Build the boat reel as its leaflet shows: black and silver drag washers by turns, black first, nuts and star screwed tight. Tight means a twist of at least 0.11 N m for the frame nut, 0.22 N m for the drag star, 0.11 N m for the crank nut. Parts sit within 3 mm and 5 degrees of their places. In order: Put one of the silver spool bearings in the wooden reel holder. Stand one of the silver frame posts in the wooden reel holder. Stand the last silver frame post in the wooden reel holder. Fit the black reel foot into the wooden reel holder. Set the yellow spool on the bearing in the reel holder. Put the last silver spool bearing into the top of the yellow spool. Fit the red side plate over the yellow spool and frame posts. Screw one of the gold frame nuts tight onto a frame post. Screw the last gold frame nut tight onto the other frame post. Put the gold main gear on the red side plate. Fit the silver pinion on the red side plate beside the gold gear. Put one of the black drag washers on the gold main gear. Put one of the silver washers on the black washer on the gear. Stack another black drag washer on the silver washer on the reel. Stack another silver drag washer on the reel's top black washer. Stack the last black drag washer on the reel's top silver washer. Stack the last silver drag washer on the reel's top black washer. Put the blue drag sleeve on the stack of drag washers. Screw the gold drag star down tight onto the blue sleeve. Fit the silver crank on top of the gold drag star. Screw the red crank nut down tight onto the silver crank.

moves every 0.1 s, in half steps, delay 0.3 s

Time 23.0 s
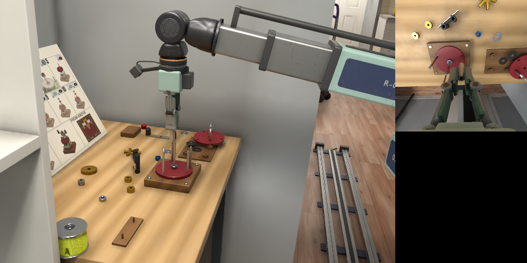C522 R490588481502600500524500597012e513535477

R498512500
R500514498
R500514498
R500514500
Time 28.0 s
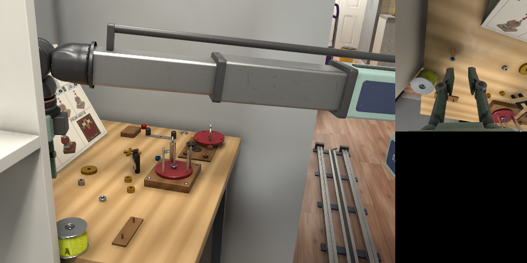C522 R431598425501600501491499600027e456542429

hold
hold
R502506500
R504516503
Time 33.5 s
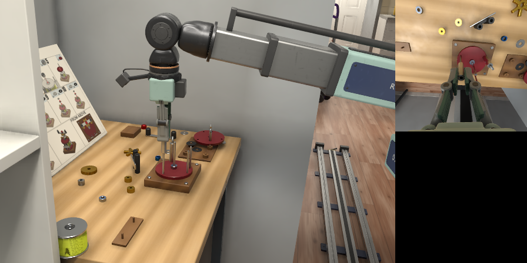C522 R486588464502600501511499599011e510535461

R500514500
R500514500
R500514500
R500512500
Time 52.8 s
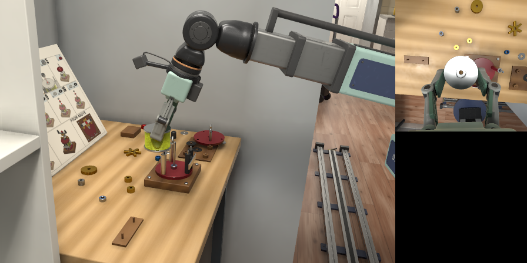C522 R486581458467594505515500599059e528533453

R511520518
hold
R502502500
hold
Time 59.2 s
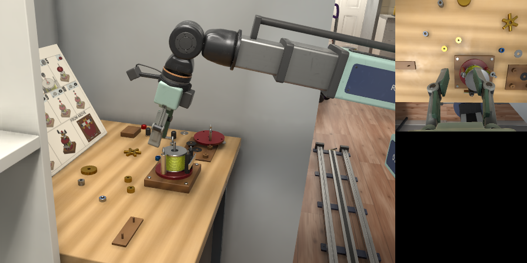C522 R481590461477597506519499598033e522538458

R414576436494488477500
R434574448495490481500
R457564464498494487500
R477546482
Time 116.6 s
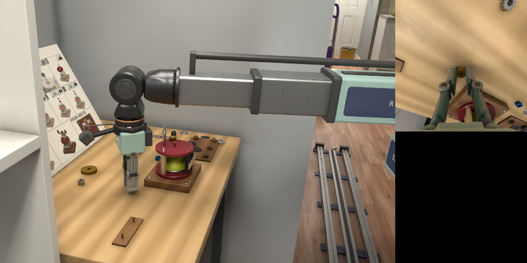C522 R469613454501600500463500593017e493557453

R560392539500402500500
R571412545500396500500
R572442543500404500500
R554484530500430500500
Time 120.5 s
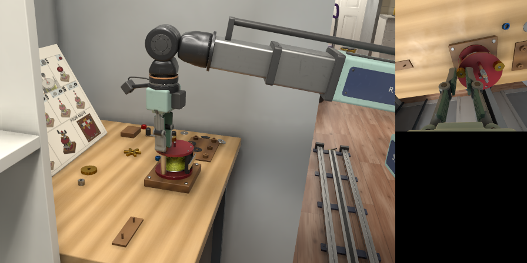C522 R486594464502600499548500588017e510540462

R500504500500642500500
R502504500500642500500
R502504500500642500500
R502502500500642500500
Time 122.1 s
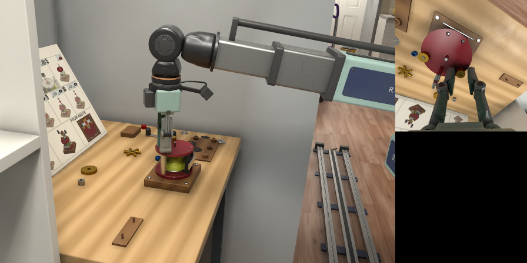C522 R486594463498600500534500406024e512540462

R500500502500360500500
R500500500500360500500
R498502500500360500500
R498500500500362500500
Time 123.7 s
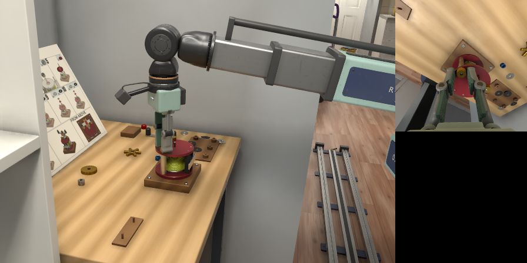C522 R486593464501600501446500584024e510539461

R502500500502370500487
R502500500502408500500
R500500500500452500500
hold
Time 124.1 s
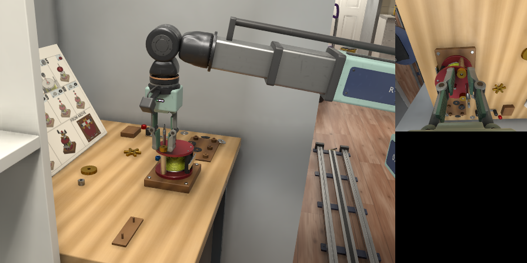C522 R486593464500600502401500515024e510539461

R502500500500506500500
R502502500500548500493
R502502500500592500500
R500502500500624500500
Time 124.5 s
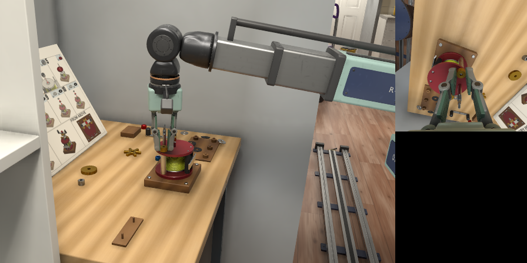C522 R486593464499600502401500484017e511540461

R502502500500638500500
R502502500500640500500
R502502502498642500500
R502502502498642500500
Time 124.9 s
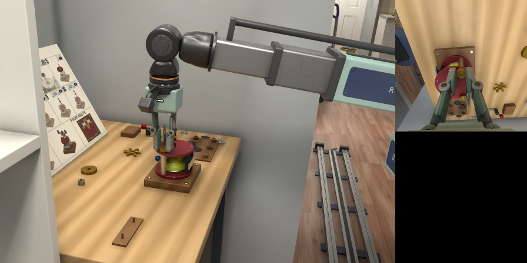C522 R486593464500600502407499537017e510540461

R502502502498642498500
R502502500500640498500
R502502500500640498500
R502502500500640500500
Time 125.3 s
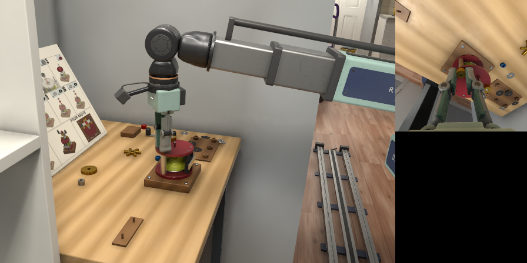C522 R486594464501600500477500597017e510540462

R502502500500642500500
R502502498500642500500
R502502498498642500500
R502500498498640500500
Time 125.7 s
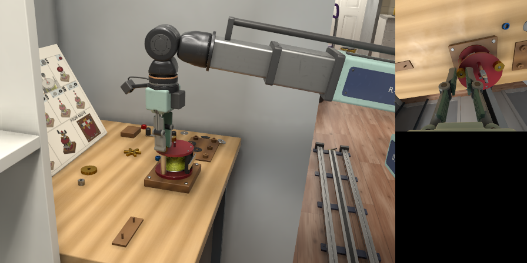C522 R486594464501600499549500587017e509540462

R502500498498640500500
R502500498500640500500
R502500498500640500500
R503502496500640500500
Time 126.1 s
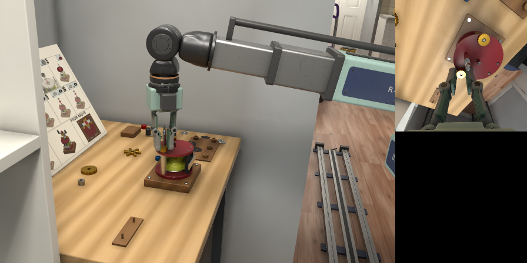C522 R486594464500600498598500520017e510540463

R501502496500640500500
R500502498500640500500
R500502498500632500500
R500502498500592500500
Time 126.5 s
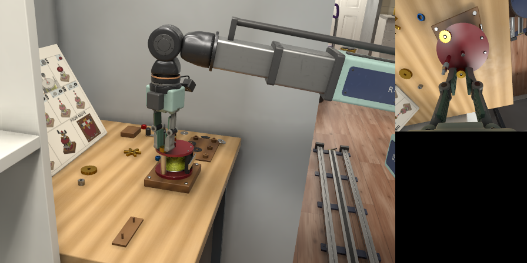C522 R486594463499600499580500439017e511540462

hold
R500502498500514500500
hold
hold
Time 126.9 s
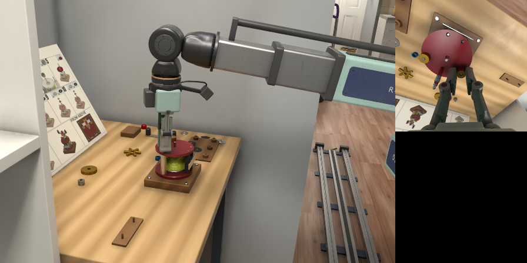C522 R486594463498600500522500402017e511540462

R500502500500500500515
R500502500500500500507
hold
hold
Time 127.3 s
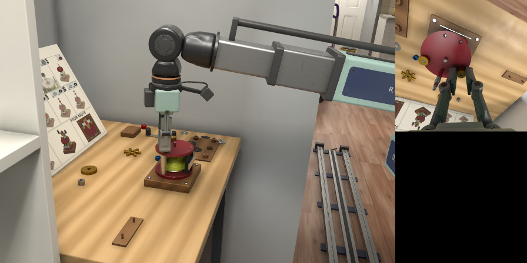C522 R486594463498600500519500402017e512540462

hold
hold
R500500500500492500500
R500500500500452500500
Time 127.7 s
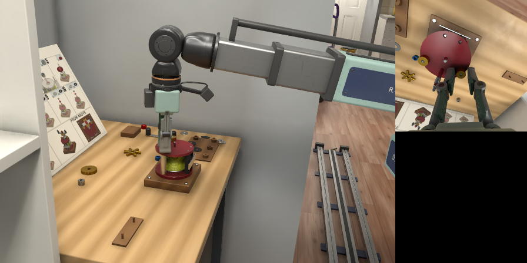C522 R486594463498600500519500402024e512540462

R500500500500406500500
R500500500500376500500
R498500500500364500500
R498500500500362500500
R498500500500362500500
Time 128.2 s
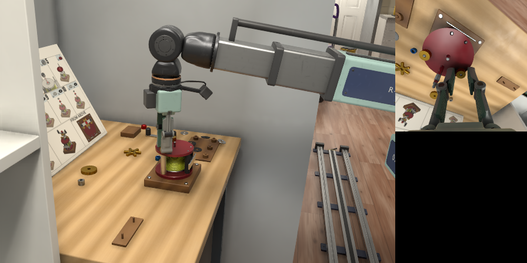C522 R486594463498600499542500409024e512540462

R500500500500362500500
R500500500500360500500
R500500500500360500500
R498500500500360500500
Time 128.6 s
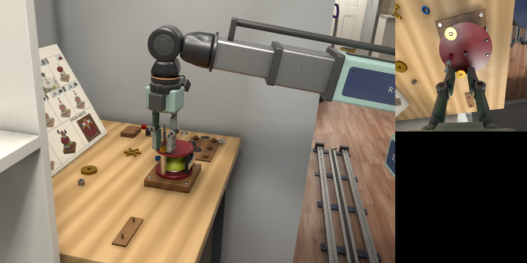C522 R486594463499600498596500470024e511540462

R498500500500362500500
R498500500500362500500
R500500500500362500500
R500500500500360500500
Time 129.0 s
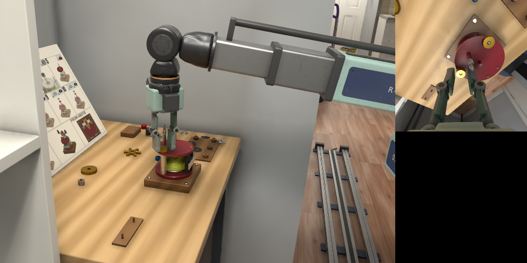C522 R486594463501600498585500553024e510540462

R500500500500360500500
R500500498500360500500
R502500498502362500500
R502500498502362500500
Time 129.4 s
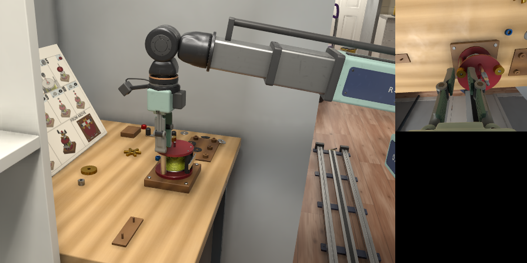C522 R486594464502600499517500599024e510540462

R500500500500362500500
R500500500500362500500
R500500500500360500500
R500500500500368500487
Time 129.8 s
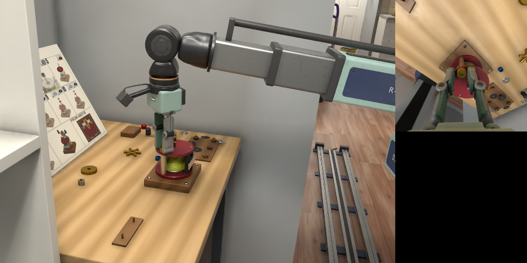C522 R486594464501600501437500578024e510540461

R500500500500408500500
R500500502500454500500
hold
hold
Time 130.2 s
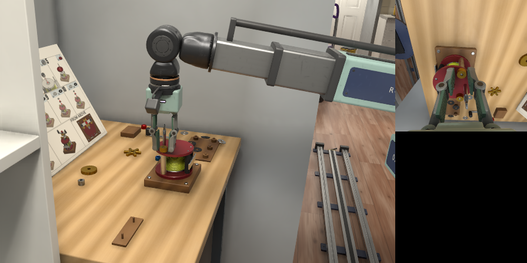C522 R486594464500600502400500505024e510540461

R500500500
R500500500500508500493
R500500500500548500500
R500500500500592500504
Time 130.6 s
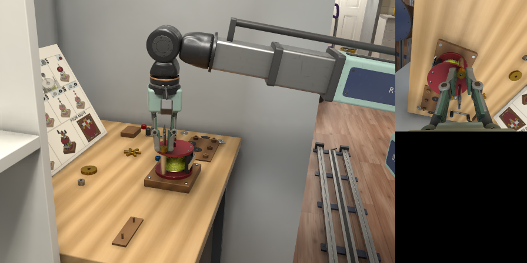C522 R486594464500600502401500484017e511540461

R500500500500624500500
R500500500500634500500
R500500500500638500500
R500500500500638500500
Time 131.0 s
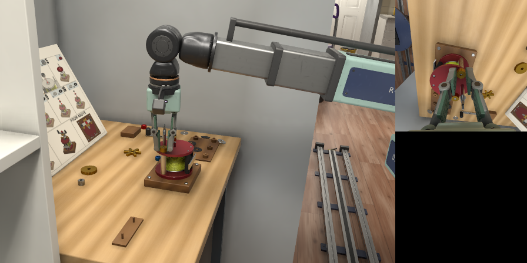C522 R486594464500600502400500509017e510540461

R500502500500640500500
R500502502500640500500
R500500500500640500500
R502500500500638500500
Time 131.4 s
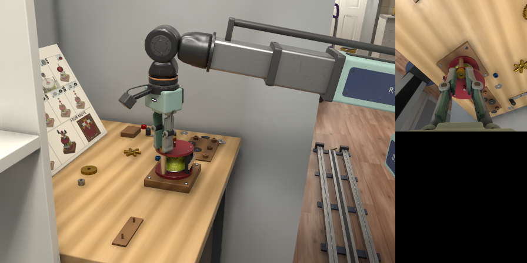C522 R486594464501600501448500586017e509540461

R502500500500638500500
R502500500500638500500
R502502500498640500500
R502502500498640500500
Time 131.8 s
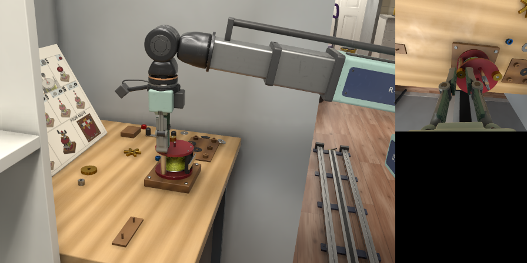C522 R486594464502600500520500598017e509540462

R502502498498640500500
R502502498500638500500
R502502498500638500500
R500500498500638500500
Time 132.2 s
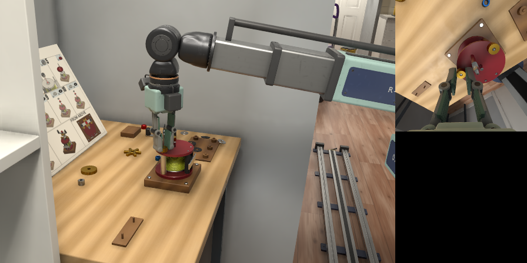C522 R486594464501600498587500549017e510540463

R500500498500640500500
R500500498500640500500
R500500498500640500500
R500500498500630500514
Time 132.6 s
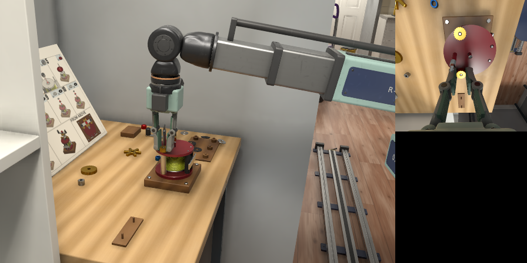C522 R486594463499600498595500467017e511540463

R500500498500592500507
hold
hold
hold
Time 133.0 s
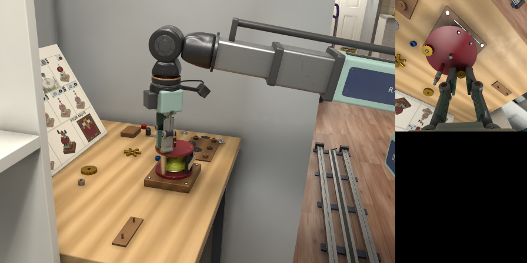C522 R486594463498600500539500408017e512540462

hold
R500500502500492500500
R500502500500454500500
R500502500500408500500
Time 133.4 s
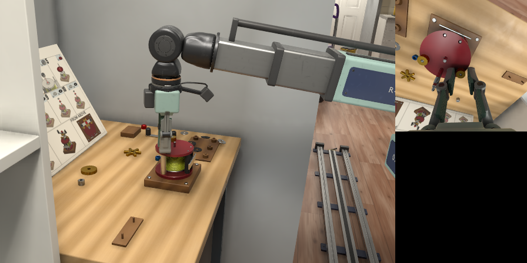C522 R486594463498600500519500402024e512540461

R500500500500376500500
R500500500500364500500
R500500502500362500500
R500500500500362500500
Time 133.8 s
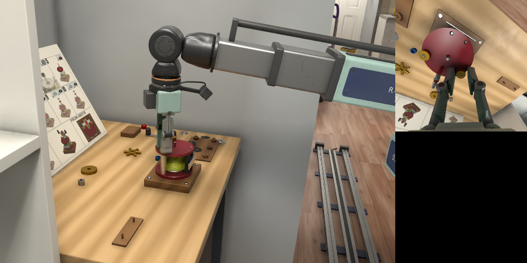C522 R486594463498600499542500409024e512540462

R498500500500362500500
R498500500500360500500
R498500500500360498500
R500500500500360498500
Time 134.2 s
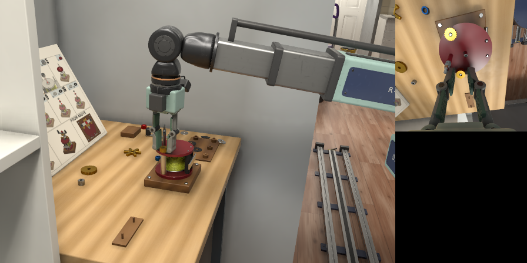C522 R486594463499600498596500470024e511540462

R498500500500362500500
R498500500500362500500
R498500500500362500500
R500500500500360500500
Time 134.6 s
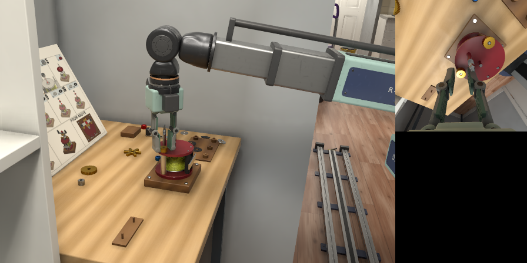C522 R486594463501600498585500553024e510540462

R500500500500360500500
R500500498500360500500
R500500498500362500500
R502500498500362500500
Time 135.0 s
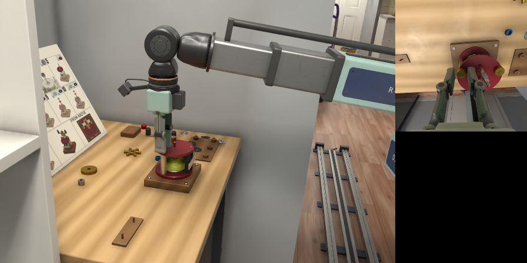C522 R486594464502600500517500599024e509540462

R502500500500362500500
R502500500500360500500
R500500500500360500500
R500500500500368500500
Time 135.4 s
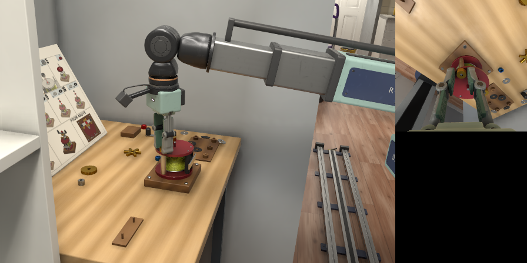C522 R486594464502600501437500578024e510540461

R500500500500408500500
hold
hold
hold
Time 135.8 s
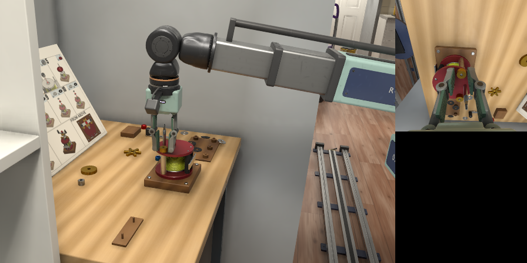C522 R486594464500600502400500505024e510540461

hold
R500500500500500500487
hold
hold
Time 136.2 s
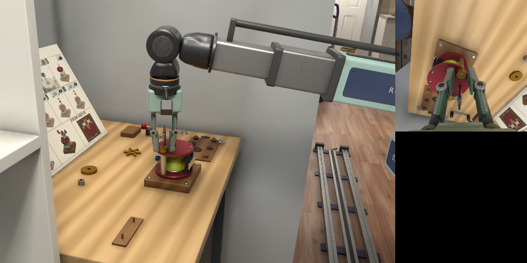C522 R486594464500600502401500484024e510540461

hold
R500498500500508500500
R500498500500548500493
R500498500500592500504
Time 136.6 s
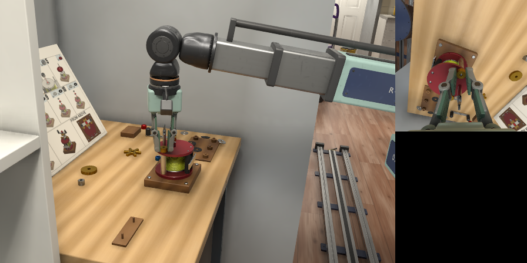C522 R485594464500600502401500484017e510540461

R500498500500624500500
R502498500500634500500
R502500500500638500500
R502500500500640500500
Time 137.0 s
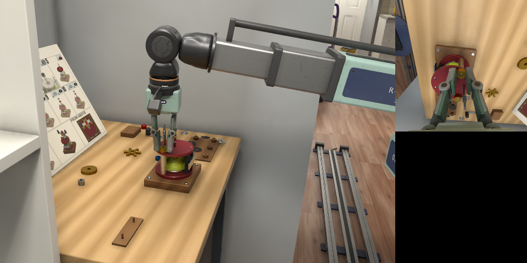C522 R486594464500600502402500519017e510540461

R502500500500640500500
R502500500500638498500
R502500500500638498500
R502500500500638500500
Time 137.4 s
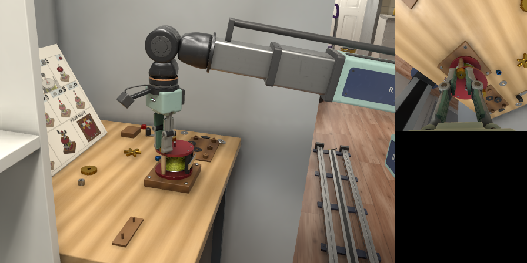C522 R486594464501600501449500586017e510540461

R502500500500640500500
R502500500500640500500
R502500498498640500500
R502500498498638500500
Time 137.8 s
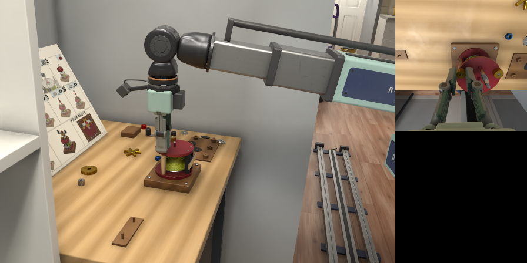C522 R486594464502600500530500595017e509540462

R502500498498638500500
R502500498500638500500
R502500498500640500500
R502500498500640500500
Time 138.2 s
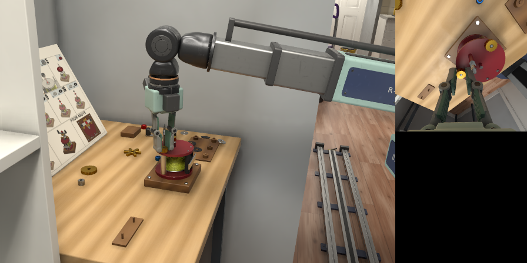C522 R486594463501600498595500530017e510540463

R502500498500640500500
R500500498500638500500
R500500498500638500500
R500500498500630500514
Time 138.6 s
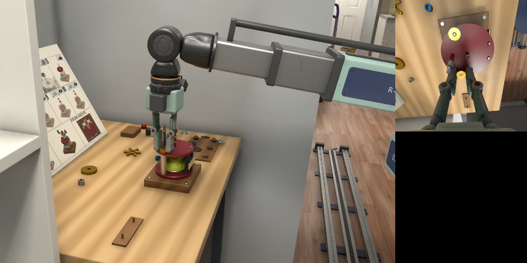C522 R486594463499600498590500457017e511540463

R500500498500592500507
R500500500500548500500
hold
R500500500500496500500
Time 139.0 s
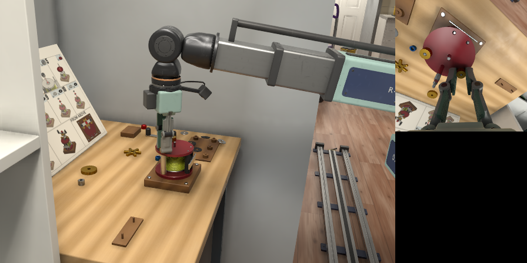C522 R486594463498600499531500405022e511540462

R500500500500452500500
R500500500500406500500
R500500500500376500500
R500500500500364500500
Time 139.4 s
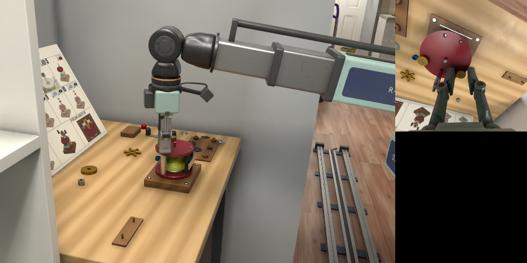C522 R486594463498600500522500402024e512540462

R500500500500362500500
R498500500500360500500
R498500500500362500500
R500500500500362500500
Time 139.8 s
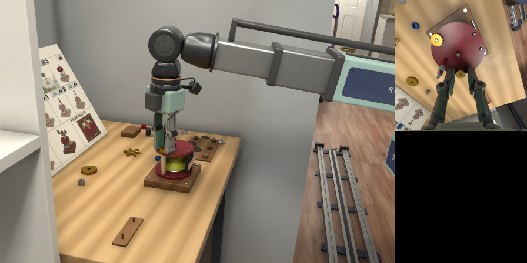C522 R486594463499600498582500442024e511540462

R500500500500362500500
R500500500500360500500
R498500500500360500500
R498500500500360500500
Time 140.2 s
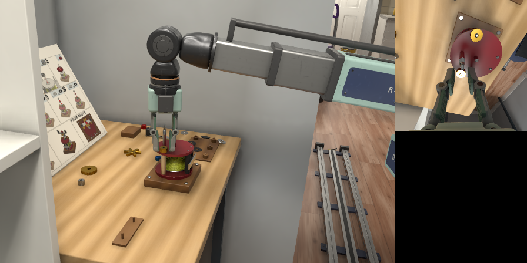C522 R486594463500600498597500523024e511540462

R498500500500362500500
R500500498500362500500
R500500498500362500500
R500500500500360500500
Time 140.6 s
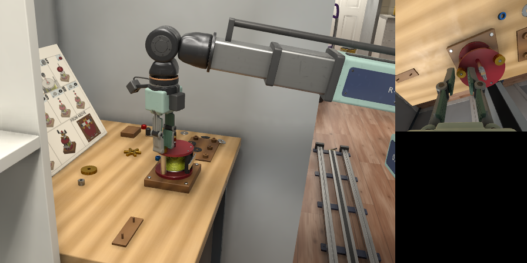C522 R486594463502600499547500588024e510540462

R500500500500360500500
R500500500500360500500
R502500500502362500500
R502500500502362500500
